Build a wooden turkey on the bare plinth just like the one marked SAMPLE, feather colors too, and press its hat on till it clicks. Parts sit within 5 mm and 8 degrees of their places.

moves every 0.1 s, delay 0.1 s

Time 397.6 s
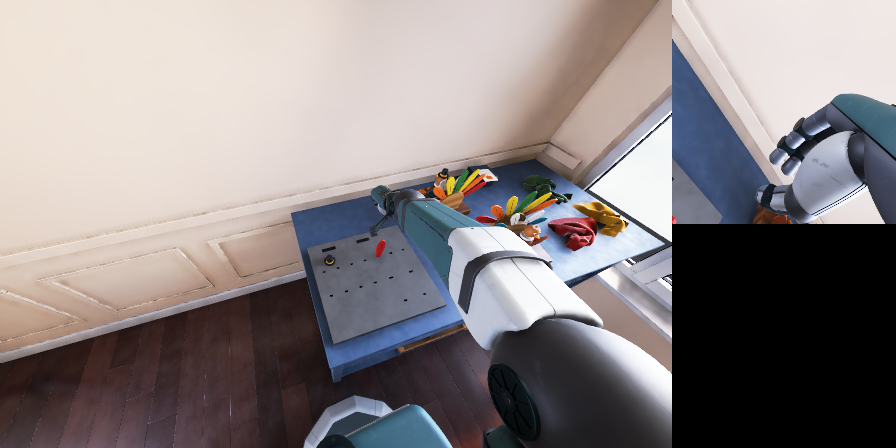C550 R537629375524593529464481591022t515528624i521566625m504565626e541549254 E570550

B470500502
B475500501
B480500501
B486500501
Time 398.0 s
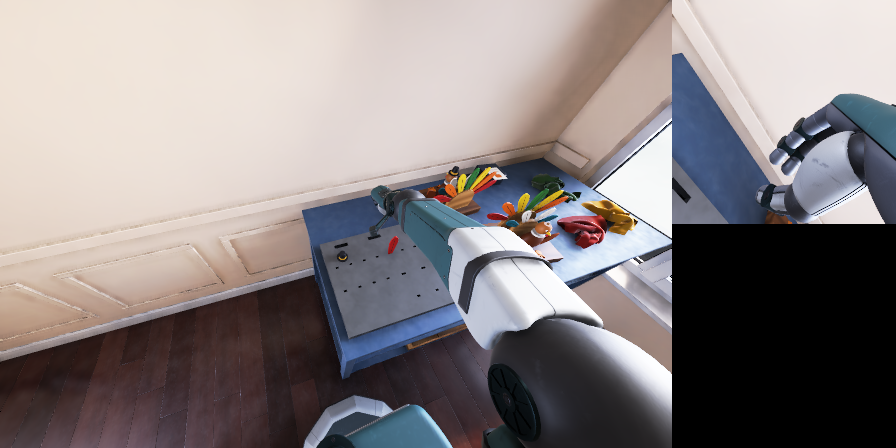C550 R537629375524593529464481591022t515528624i521566625m504565626e541549254 E570550

B492500500
hold
hold
hold
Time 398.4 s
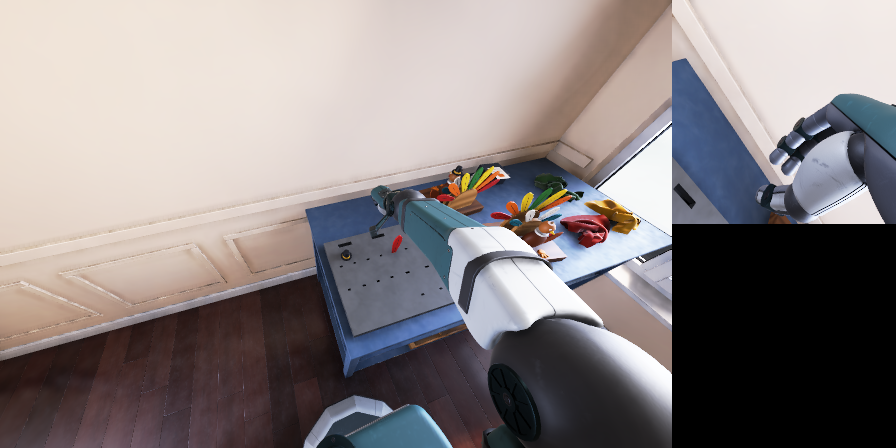C550 R537629375524593529464481591022t515528624i521566625m504565626e541549254 E570550

hold
hold
R511514504501501499500
R521529509501501497500
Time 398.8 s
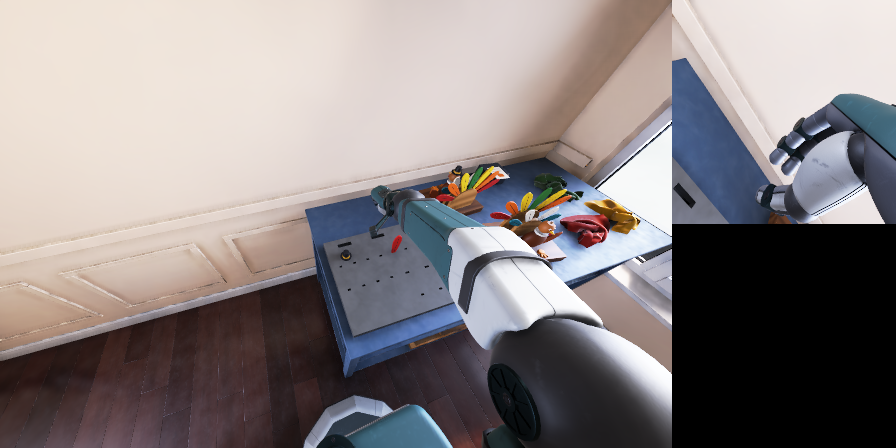C550 R538631376524592529464481591022t515528624i521566625m504566626e542550256 E570550

R526538511501501496500
R528539510502501495500
R527538509502500495500
R526538510502500495500
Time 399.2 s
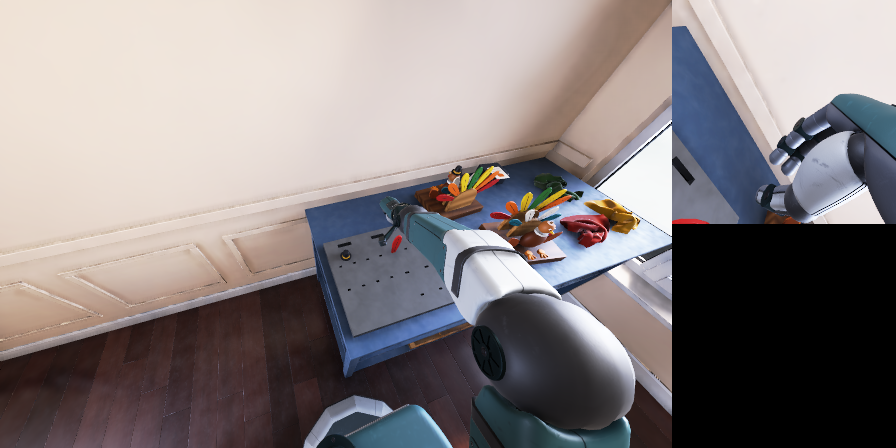C550 R550648381531590531464481591022t515528624i521566625m504566626e545558264 E570550

R525540511502500495500
R524541510502500495500
R518538507502499496500
R512531504502499497500
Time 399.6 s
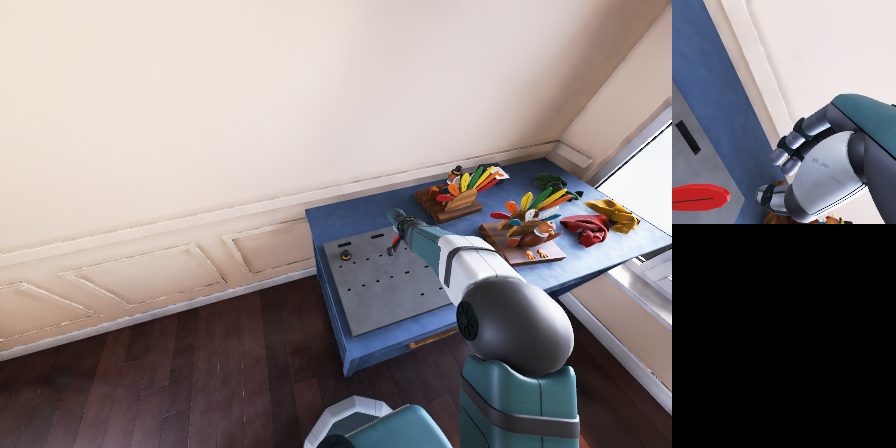C550 R559665385537587533462482591022t515528624i521566625m504566626e548568273 E570550

R507518501501500498500
hold
hold
hold
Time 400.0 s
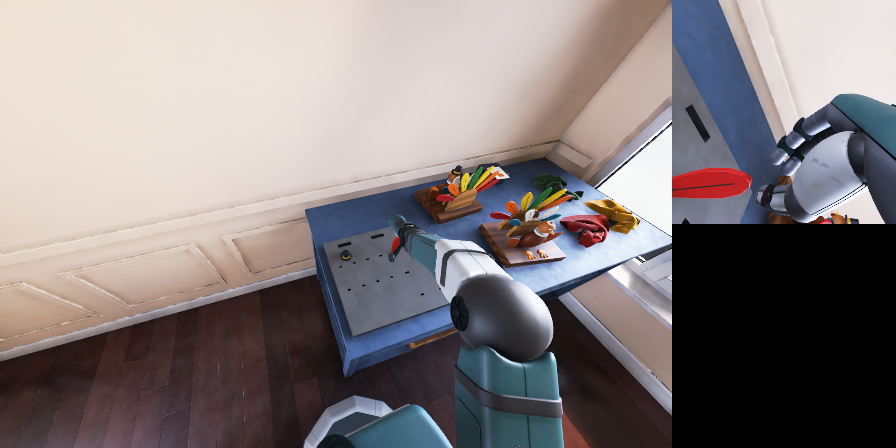C550 R561669385538586534462482590022t515528624i521566625m504566626e549571275 E570550

hold
hold
R499500500
hold
R499500500500500500500
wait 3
R500518500
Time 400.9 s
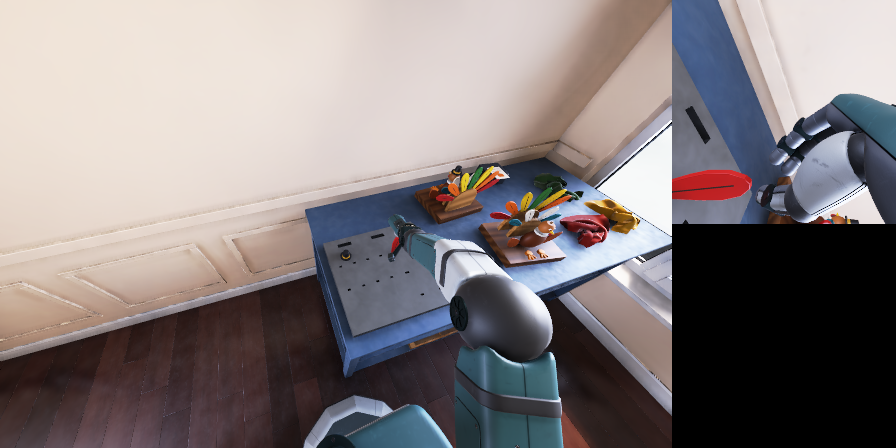C550 R561670385538586534462482590022t515528624i521566625m504566626e549571275 E570550

R501536500500499499500
R500544501
R500539500
R499523499
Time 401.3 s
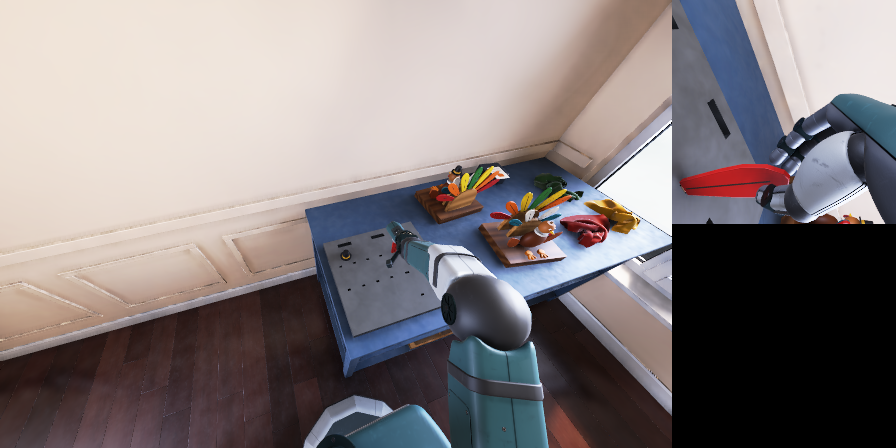C550 R561684385539586534461482590022t515528624i521566625m504566626e550582280 E570550

hold
hold
hold
R500500500t500506500i500495500m500494500
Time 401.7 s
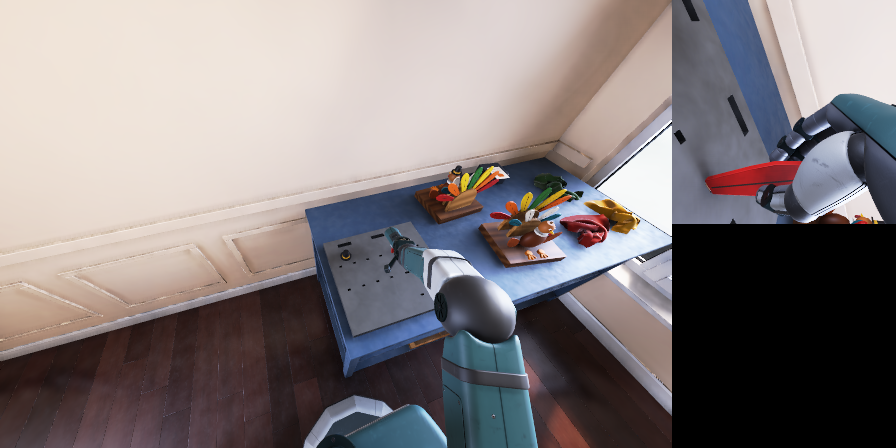C550 R561688385539586534461482590022t515528624i521566625m504566626e550583281 E570550

hold
Ri500494500m500494500
Rt500505500i500494500m500494500
Rt500504500i500494500m500494500
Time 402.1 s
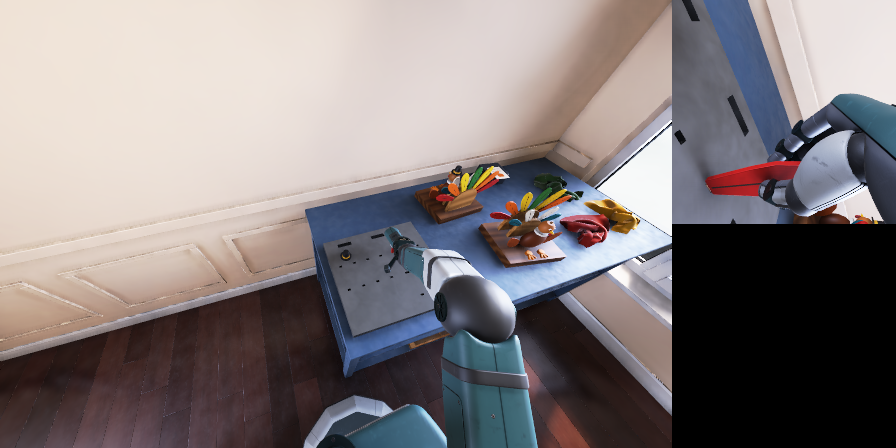C550 R561688385539586534461482590009t516534625i521559626m504559626e550583281 E570550

Rt499505500i500494500m500494500
Rt499505500i500494500m500494500
Rt500502499i500498499m500499499
Rt501507497i499496498m500498498
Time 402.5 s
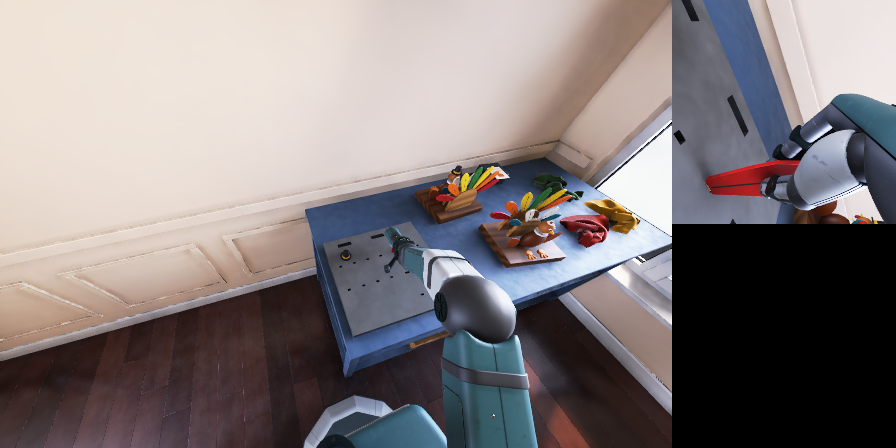C550 R561688386539586534461482590003t515536625i521554626m504554627e550583281 E570550

Rt501511496i499495497m500497497
R500499500t501512496i499494498
R500493499m500496498
R500488498
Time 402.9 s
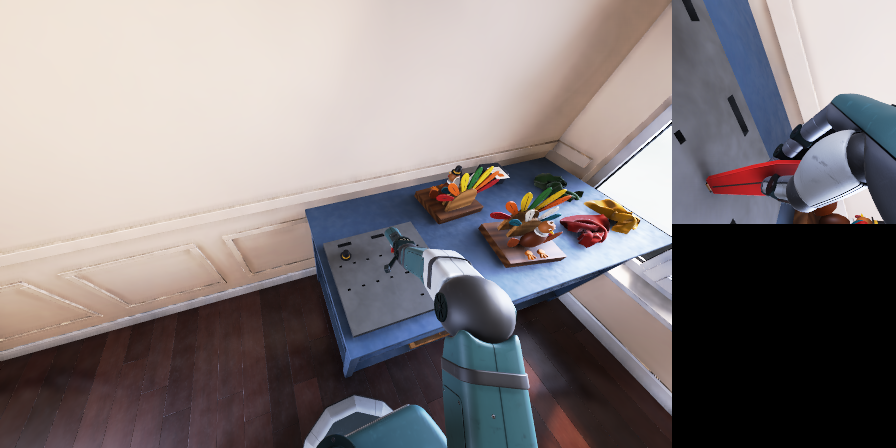C550 R561687385539586534461482590002t515538624i521555626m504554625e550582281 E570550

R500485498i500493497
R499482499
R491475496500501503500
R481468492500502506500
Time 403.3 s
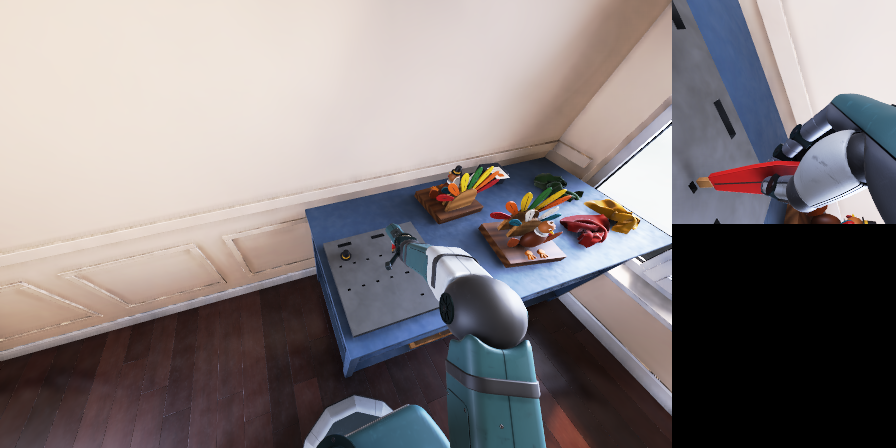C550 R559679384537586534461481590002t515538624i521554625m504554625e549576277 E570550

R472465488501503509500
R466466486501504512500
R462468485501504514500
R461468484500505515500
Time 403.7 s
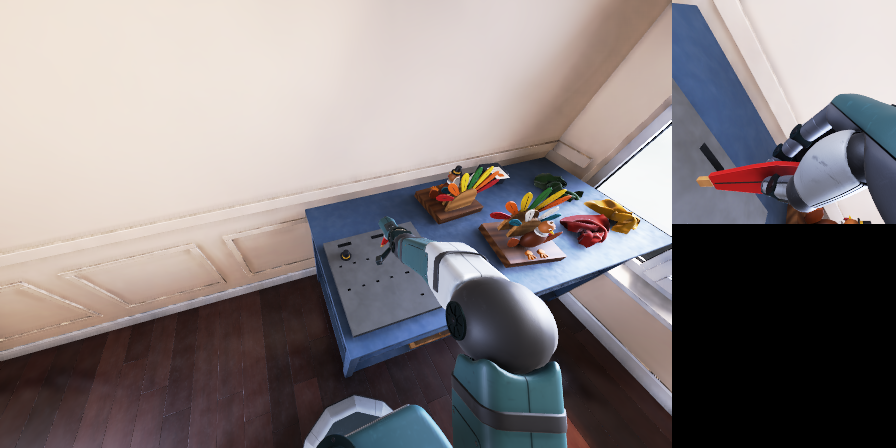C550 R545664379524591534470474592002t515538624i521554625m504554625e544564270 E570550

R461468484500506516500
R461468485500506517500
R460469485499506517500
R459470485499506518500
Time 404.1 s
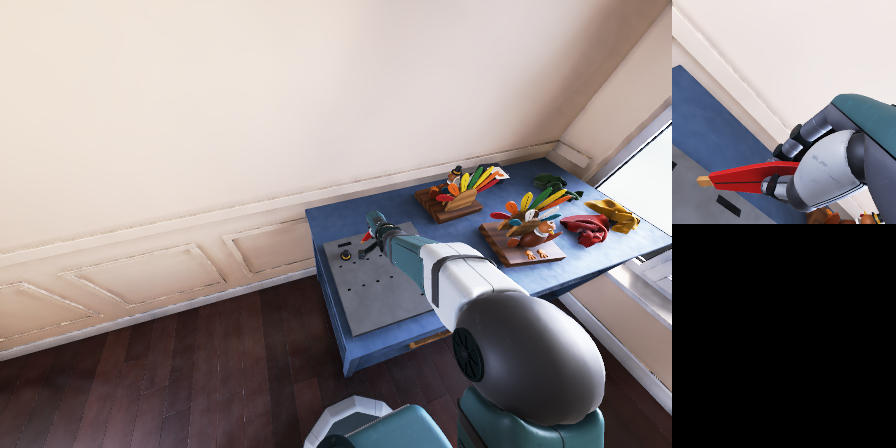C550 R527651372504594533485468594002t515538624i521554625m504554625e539554260 E570550

R460471485499505517500
R461472485498504516500
R461473485498503515500
R461473486498502513500
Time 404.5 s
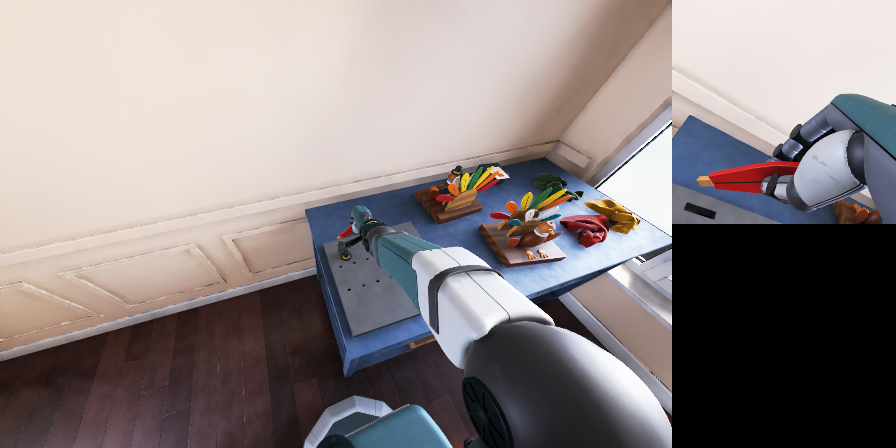C550 R510638365483593531499468595002t515538624i521554625m504554625e535547252 E570550

R461474486498501511500
R465476487498500509500
R478485492499500505500
R491494497
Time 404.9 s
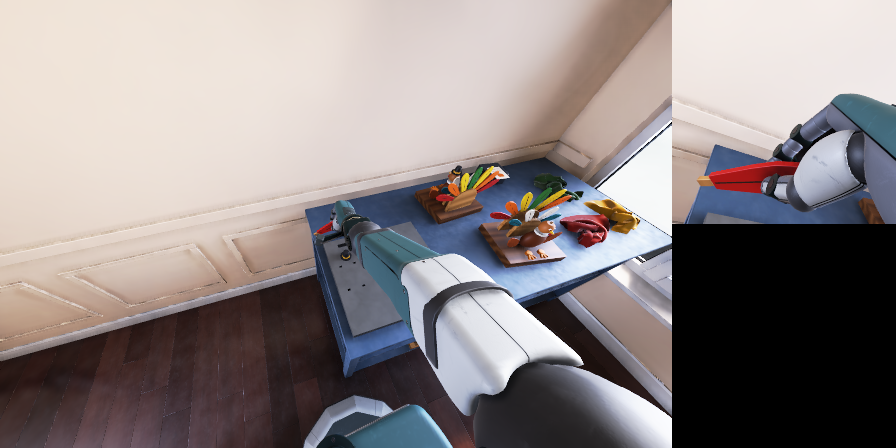C550 R497629361472591529504471596002t515538624i521554625m504554625e532543246 E570550

hold
R499500499500500500500
hold
B502500500
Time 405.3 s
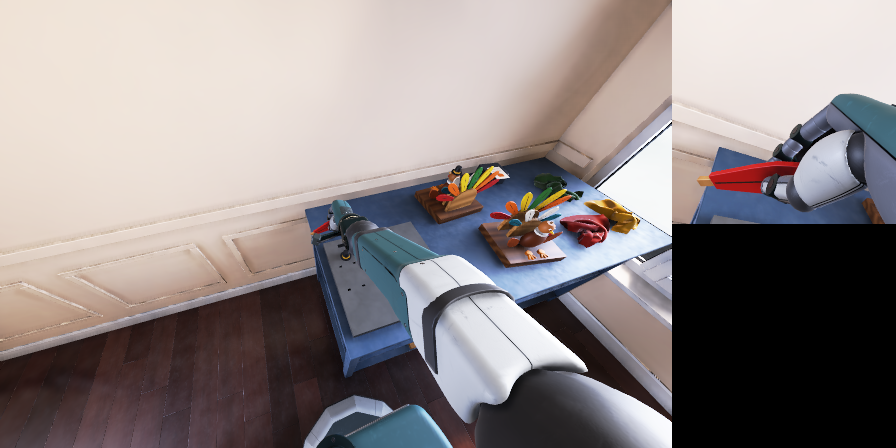C550 R496629360471591529504471596002t515538624i521554625m504554625e532543245 E570550

B505500500
B509500500
B514500500
B518500499
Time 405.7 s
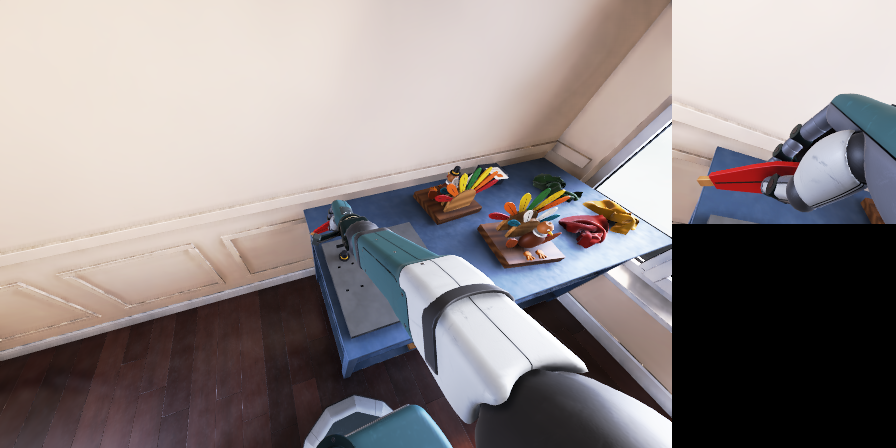C550 R496629360471591529504471596002t515538624i521554625m504554625e532543245 E570550

B521500499
B525500499
B529500499
B532500498
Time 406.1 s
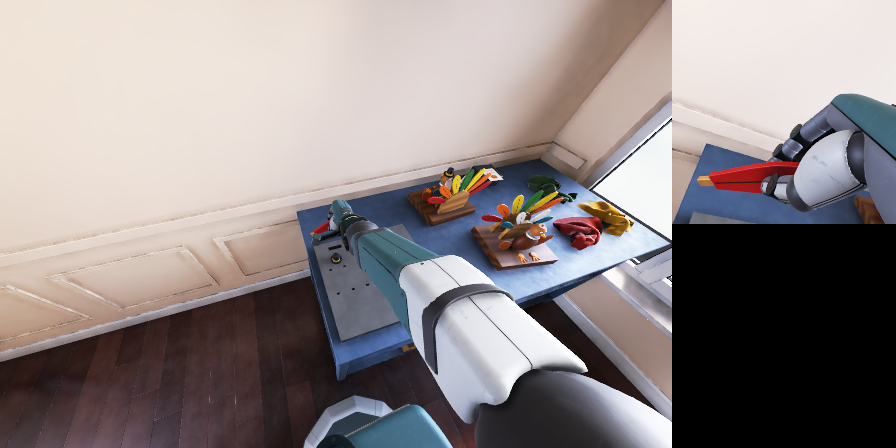C550 R496629360471591529504471596002t515538624i521554625m504554625e530543245 E570550

B536500498
B540500498
B543500499
B546500498
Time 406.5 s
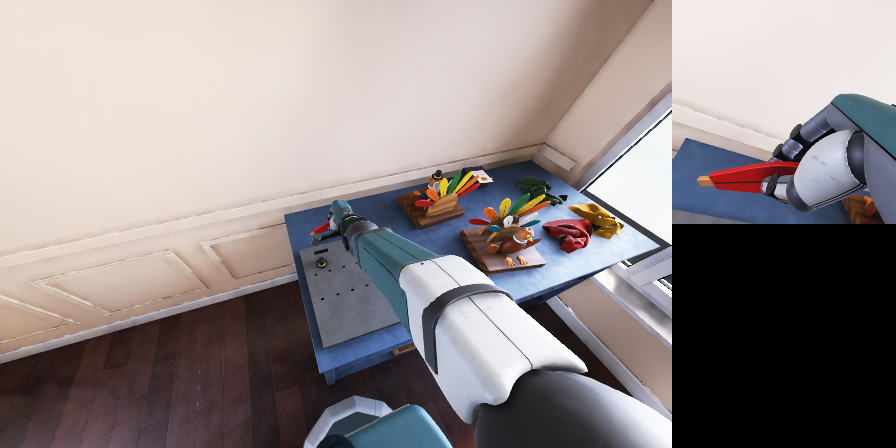C550 R496629360471591529504471596002t515538624i521554625m504554625e532543245 E570550

Rt502511497i499494498 B549500498
B552500498
B555500498
B558500498
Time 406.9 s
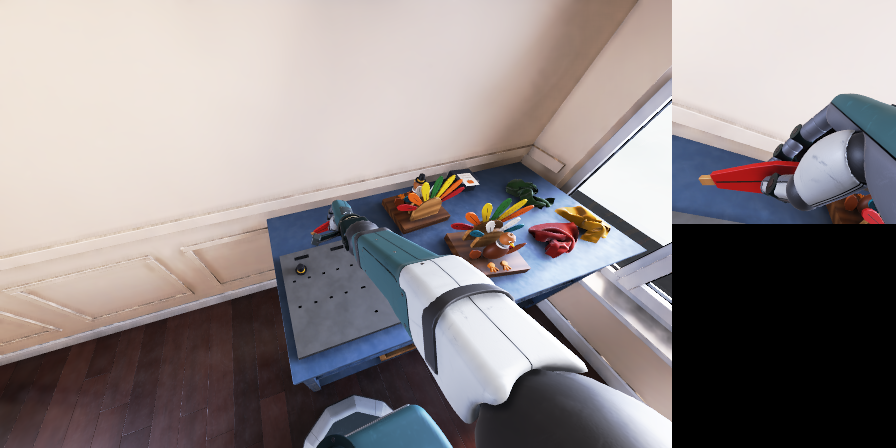C550 R496629360471591529504471596002t516538624i521555625m504554625e532543245 E570550

B561500498
B563500497
B565500497
B567500497
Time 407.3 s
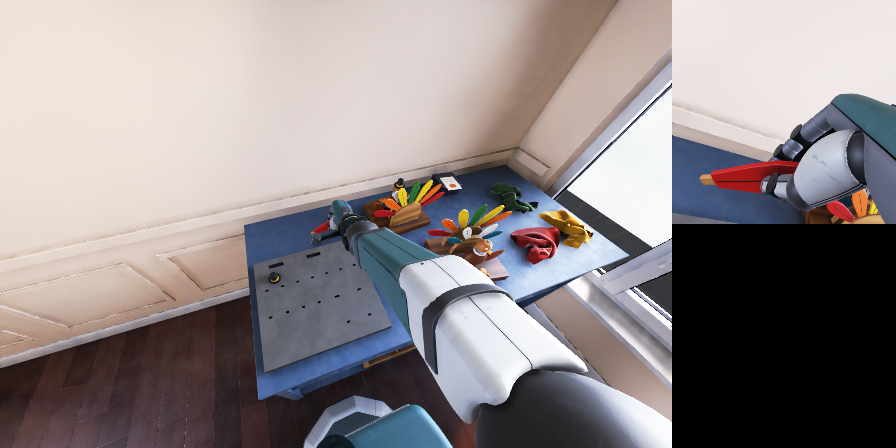C550 R496629360471591529504471596001t516538625i521555626m504554625e532543245 E570550

B569500497
B570500497
B572500497
B574500497
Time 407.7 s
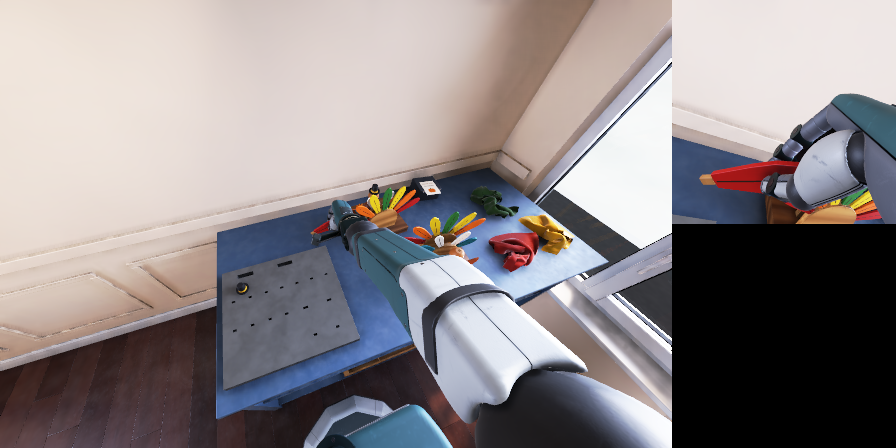C550 R496629360471591529504471596001t516538625i521555626m504554625e532543245 E570550

B574500497
B575500497
B576500497
B576500497
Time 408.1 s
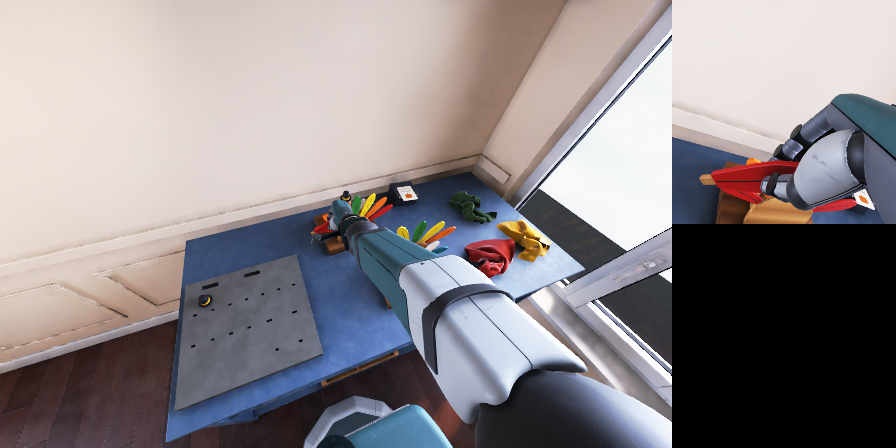C550 R496629360471591529504471596001t516538625i521555626m504554625e532543245 E570550

B576500497
B576499497
B577499497
B577500499
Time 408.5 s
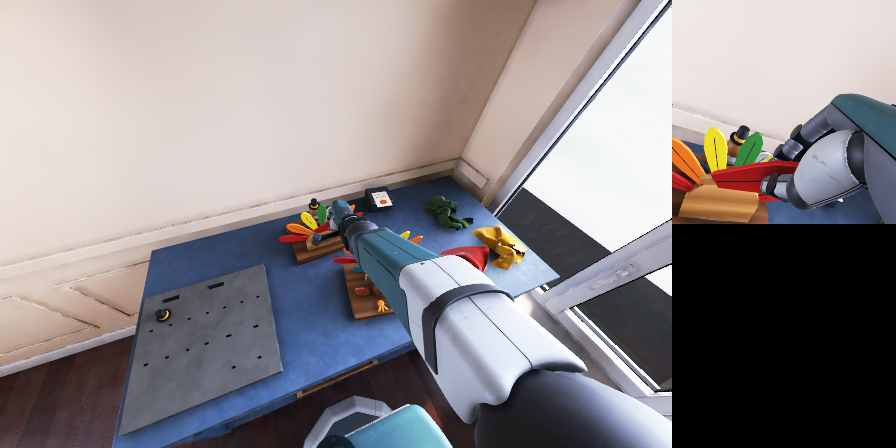C550 R496629360471591529504471596001t516538625i521555626m504554625e532543245 E570550

B576500499
B574500497
B573500497
B573500498
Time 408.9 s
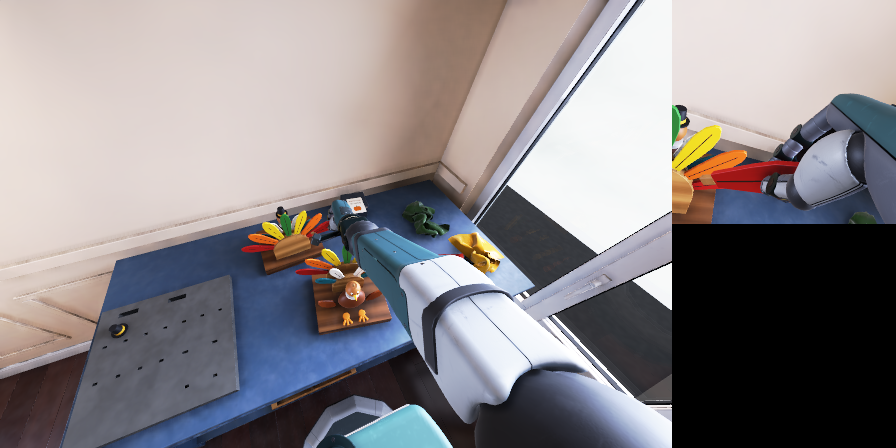C550 R496629360471591529504471596001t516538625i521555626m504554625e532543245 E570550

B572500497
B570500497
B567500497
B565500497
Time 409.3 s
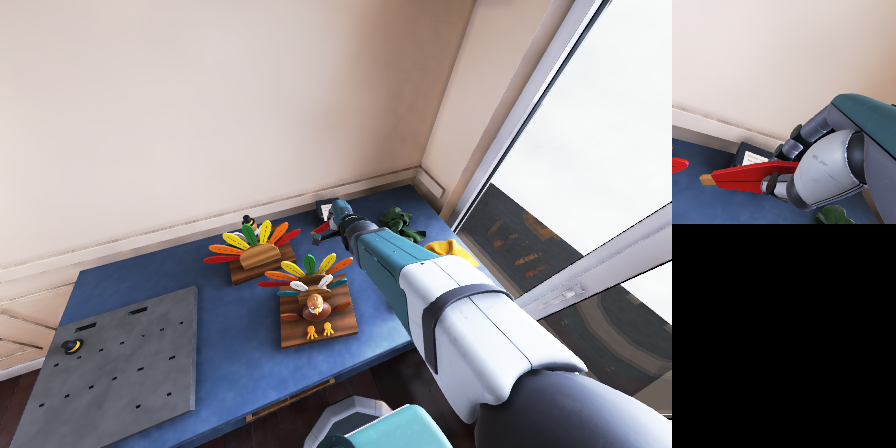C550 R496629360471591529504471596001t516538625i521555626m504554625e532543245 E570550

B564500497
B562500498
B559500498
B557500498
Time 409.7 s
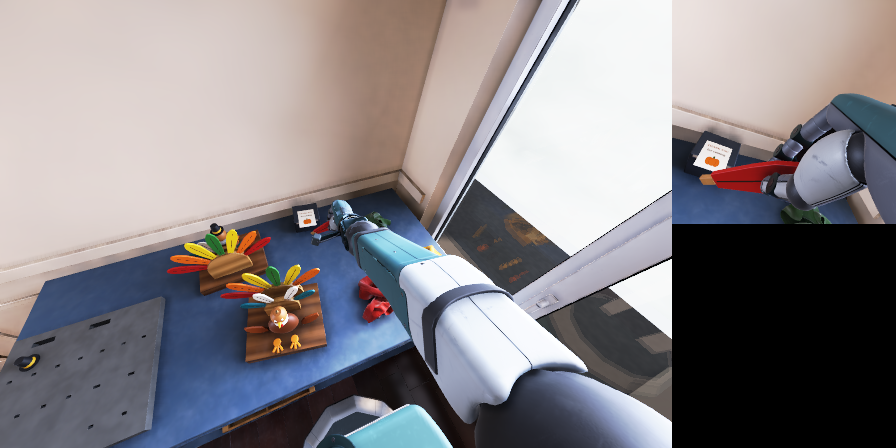C550 R496629360471591529504471596001t516538625i521555626m504554625e532543245 E570550

B554500498
B551500498
Rt500511496i500493497m501497499 B547500498
B544500498
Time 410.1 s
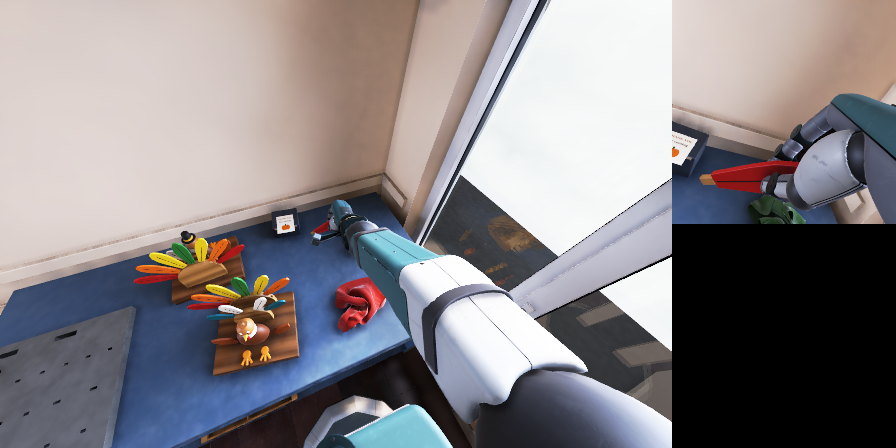C550 R496629360471591529504471596001t515538624i521555625m504554625e532543245 E570550

B542500498
B538500498
B534500499
B531500499
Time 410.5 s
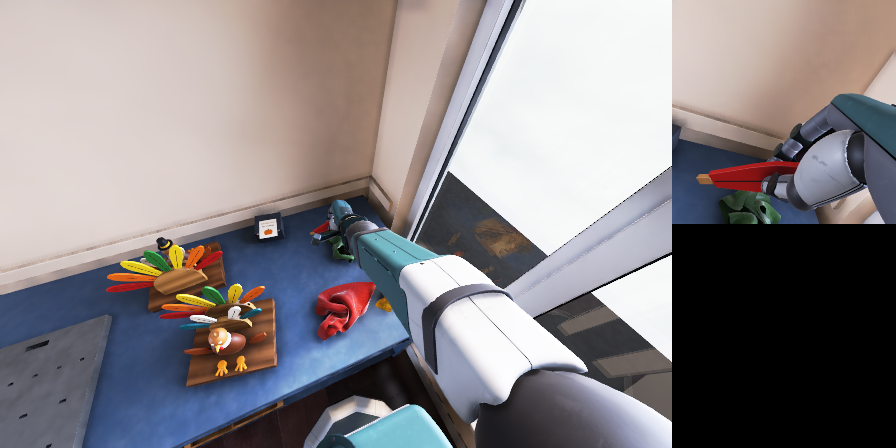C550 R496629360471591529504471596001t515538624i521554625m505555626e532543245 E570550

B527500499
B523500499
B519500500
B516500500
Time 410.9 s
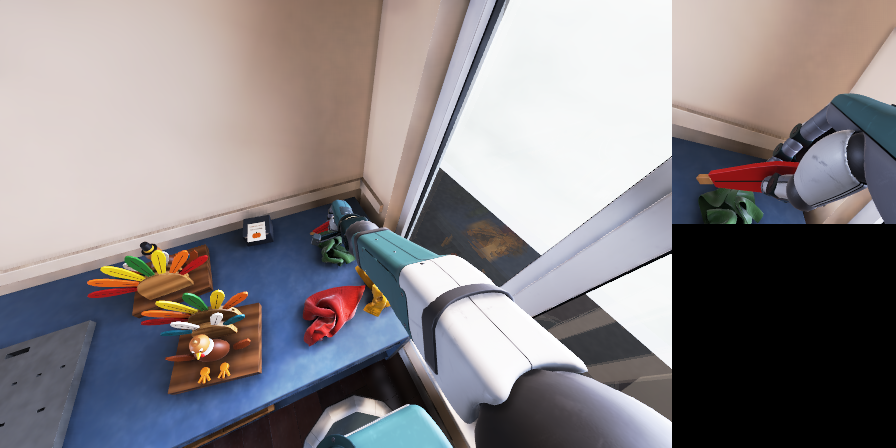C550 R496629360471591529504471596001t515538624i521554625m505555626e532543245 E570550

B512500500
B508500500
hold
B501500506
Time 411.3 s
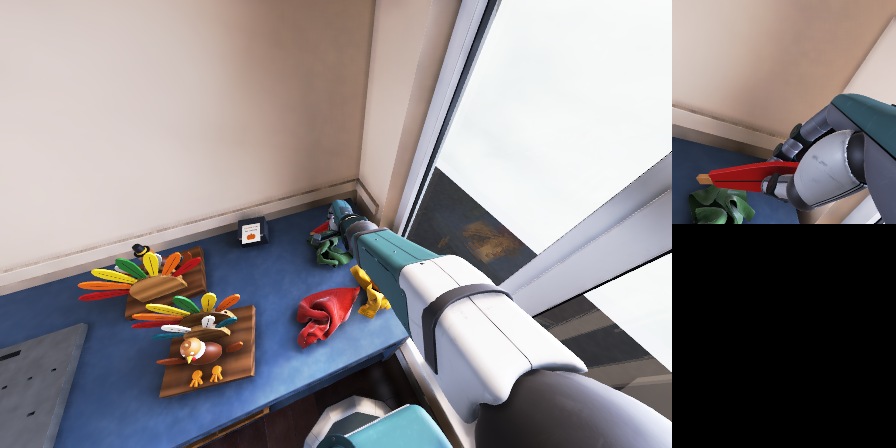C550 R496629360471591529504471596001t515538624i521554625m505555626e532543245 E570550

B502500519
R499500500t502511496m500496498 B504500536
B505500551
B506500562
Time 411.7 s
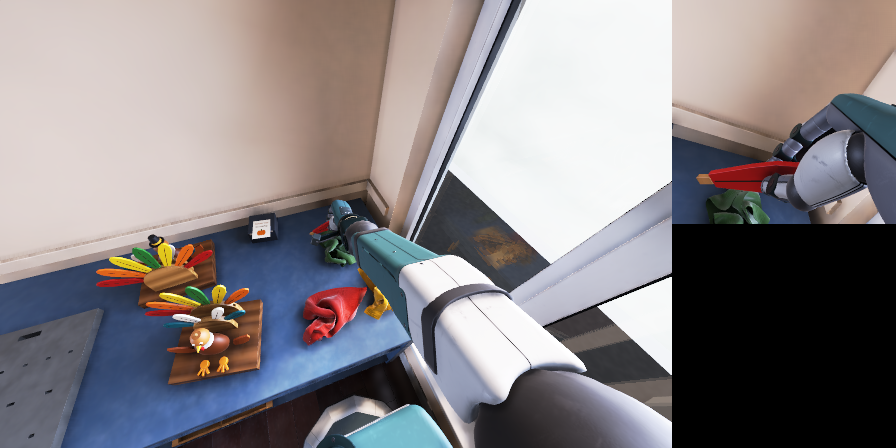C550 R495629360471591529504471596001t516538624i521554625m505555626e532543245 E570550

R499499499 B506500568
B507500569
B507500566
R500500500 B506500558
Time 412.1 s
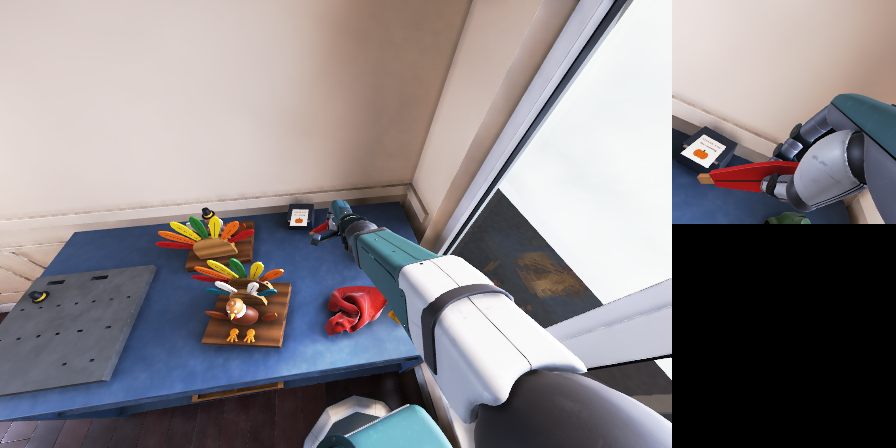C550 R495629360471591529504471596001t516538624i521554625m505554625e532543245 E570550

B505500547
R500500500 B503500532
B501500515
R502500500
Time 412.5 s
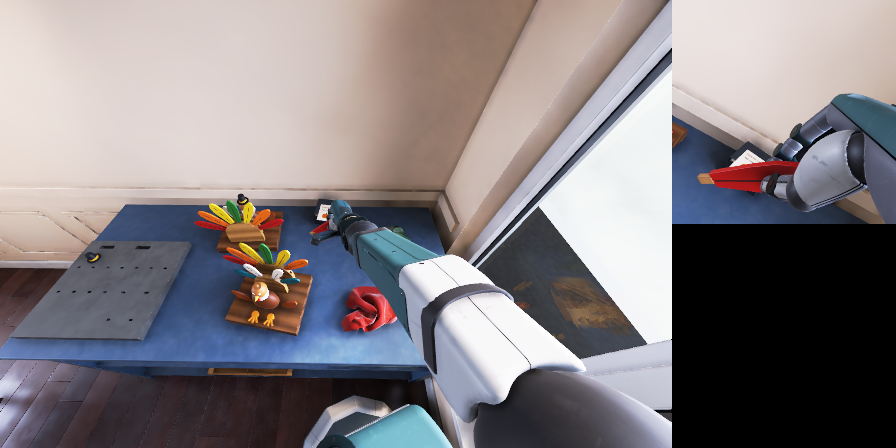C550 R496629360471591529504471596001t516538624i521554625m505554625e532543245 E570550

hold
hold
hold
hold
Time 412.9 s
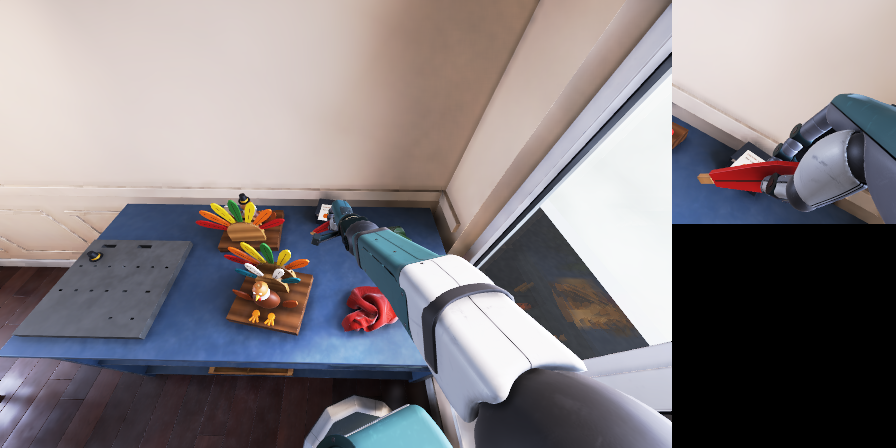C550 R496629360471591529504471596001t516538624i521554625m505554625e532543245 E570550

R498517492499501503500
R496535485498503506500
R496544481497505509500
R498544480497507511500
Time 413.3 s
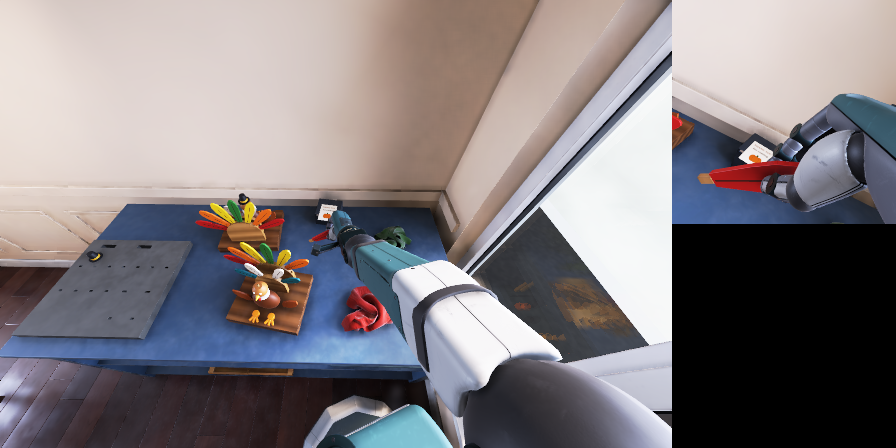C550 R494643354464589528512475596001t516538624i521554625m505554625e531545248 E570550

R498544479496507512500
R497545479496507512500
R494547480496506511500
R489545483496505510500
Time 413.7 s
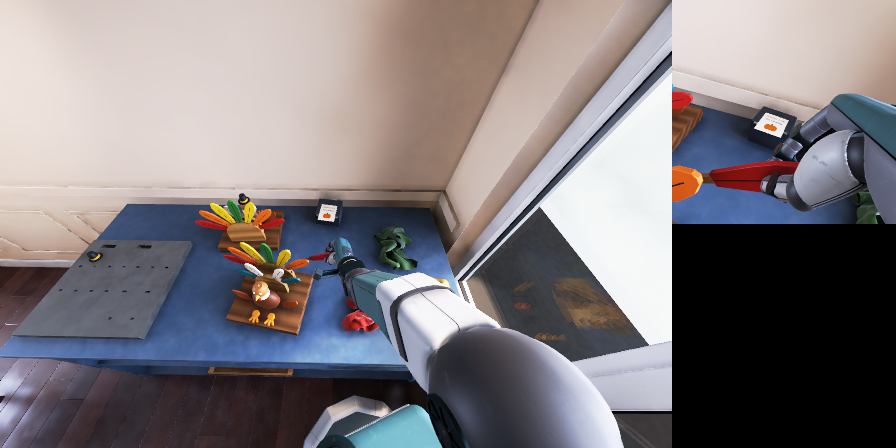C550 R493660346453584528524482595001t516538624i521554625m505554625e528551255 E570550

R483535490497502507500
R479523497499499504500
R486512499
R495504499
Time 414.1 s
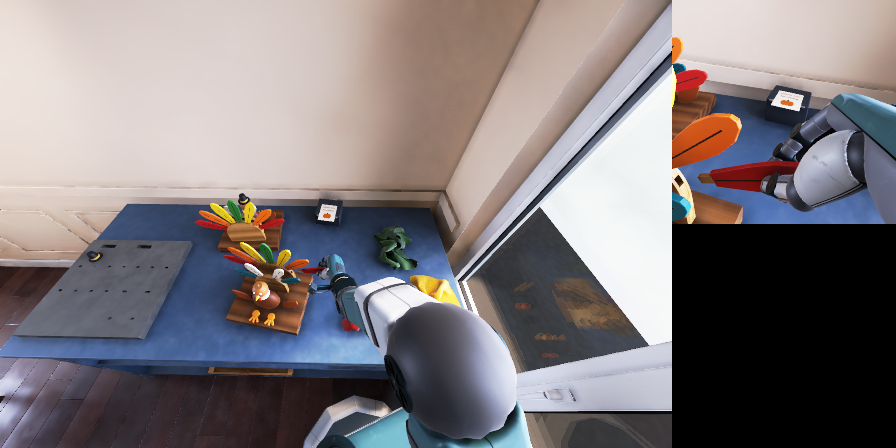C550 R486671344447581526526487596001t516538624i521554625m505554625e523558261 E570550

R499499500500500500500
hold
R499500500
R493503502498500501500
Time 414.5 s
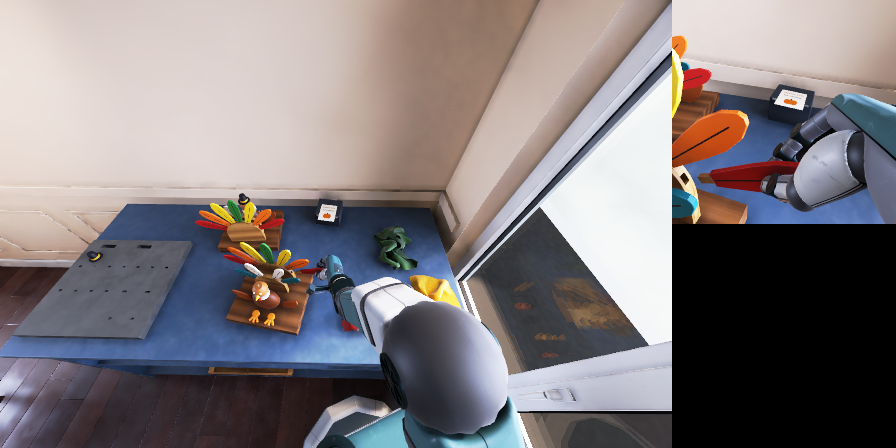C550 R485671344447581525526487596001t516538624i521554625m505554625e523558261 E570550

R487506504497500502500
R490505503498500502500
hold
R500500499
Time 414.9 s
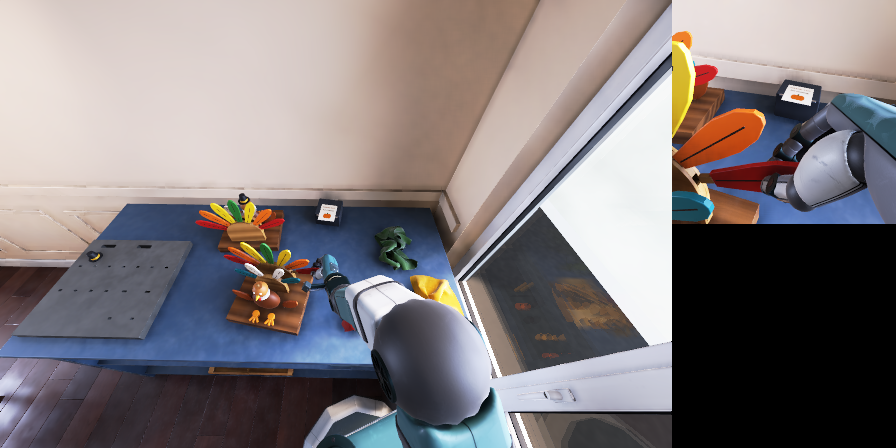C550 R481673345445580523526490596001t516538624i521554625m505554625e521560262 E570550

hold
hold
hold
R500500499
R498501499
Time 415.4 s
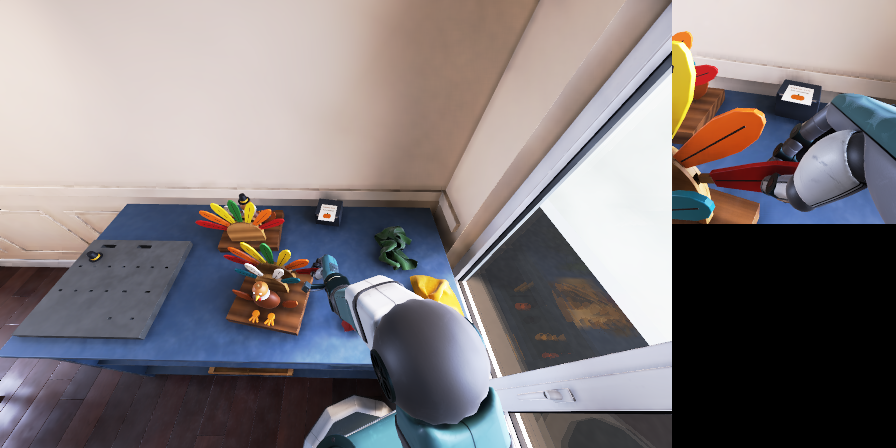C550 R481673345445580523526490596001t516538624i521554625m505554625e521560263 E570550

hold
R498501500
R498501501
R497501501
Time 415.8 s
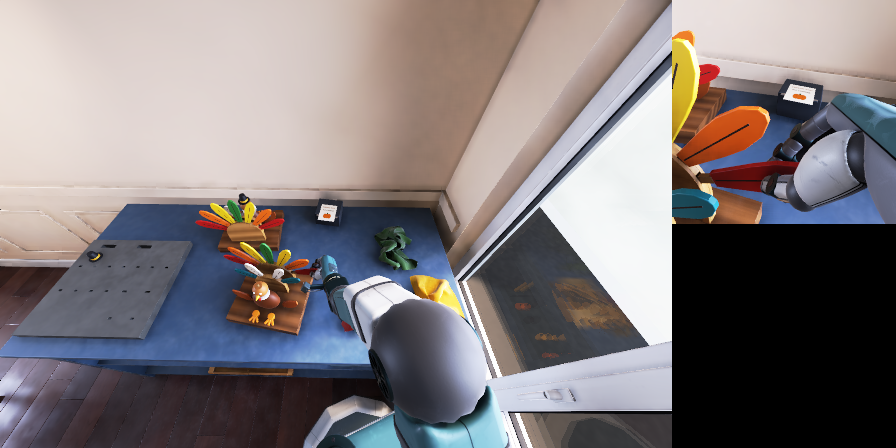C550 R480674345445580523526490596001t516538624i521554625m505554625e520560263 E570550

R497501501500499500500
R497501501
hold
R499500500
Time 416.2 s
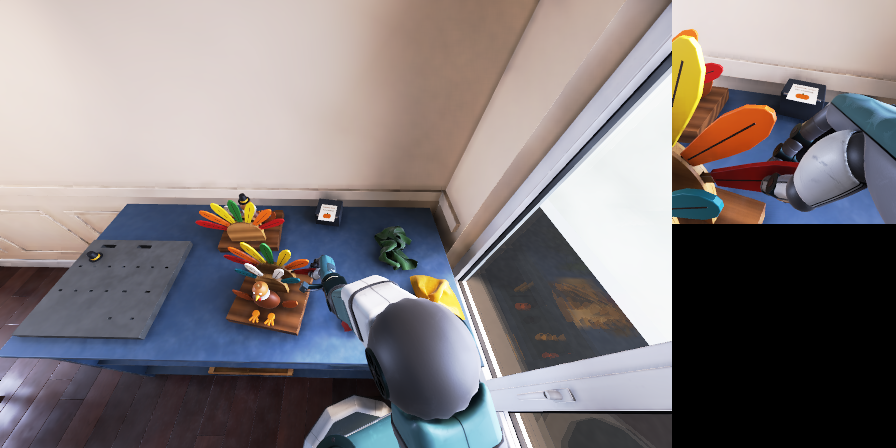C550 R479674345445580523525490596001t516538624i521554625m505554625e520561263 E570550

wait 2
R497501500
R494502500500500501500
R492503501500499501500
R493503502
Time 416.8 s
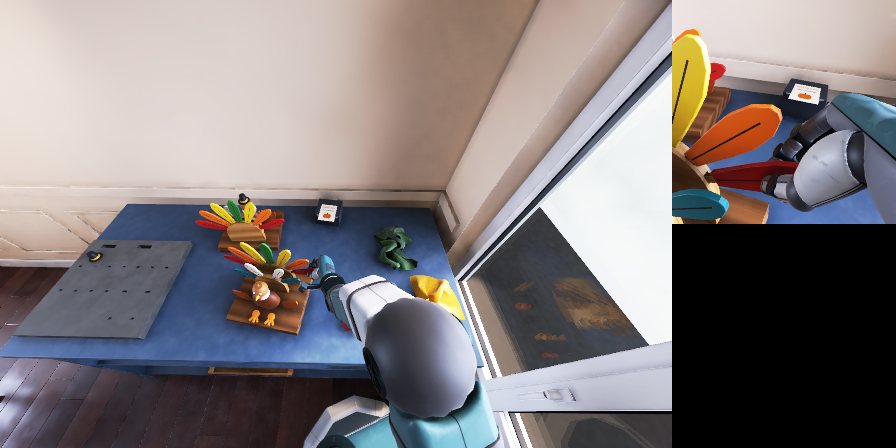C550 R477675345444580522525490596001t516538624i521554625m505554625e519562264 E570550

R496502501
hold
hold
Rt501508497i499495499m500497499
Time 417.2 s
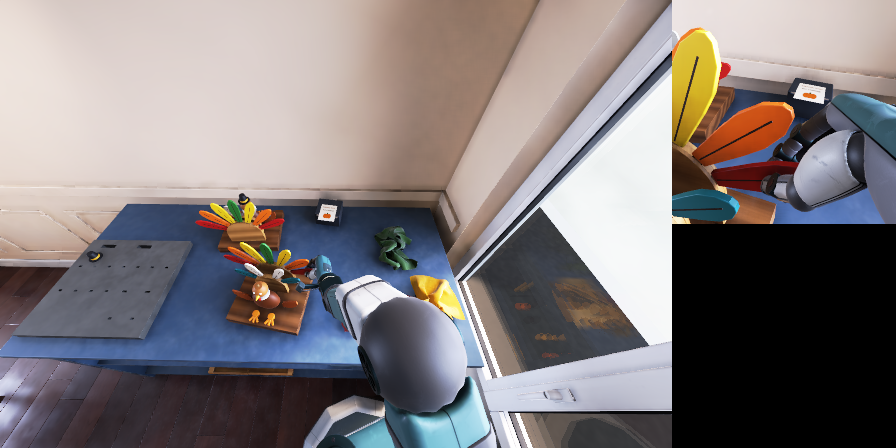C550 R476676346444580522524490597001t516538624i521554625m505554625e518563264 E570550

Rt500503499i500498499m500499499
Rt500499500i500501500m500501500
Rt500497500i500503500m500503500
Rt500495500i500505500m500505500
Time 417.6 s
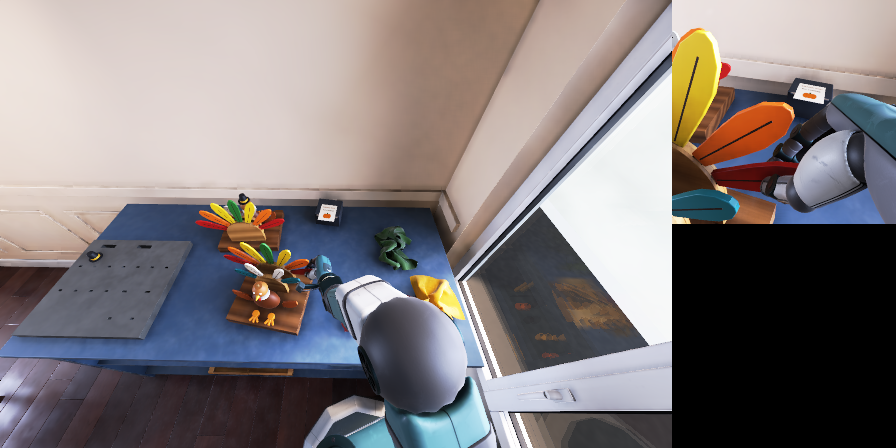C550 R476676346444580522524490597004t516536624i521556625m504555625e518563264 E570550

Rt500483500i500516500m500512499
Rt500482500i500519500m500516500
hold
Rm500510501
